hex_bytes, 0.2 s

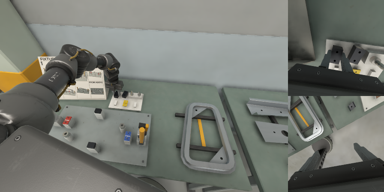R 533 317 23, 0 100 0, 93 0 -38, 110. L -201 689 603, 0 100 0, 98 0 -22, 30. Base. Head 22 50. Camera 719, 0 77 64, 100 0 0

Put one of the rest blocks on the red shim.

80080080080080080000080380275C800800800FF3800800800800800
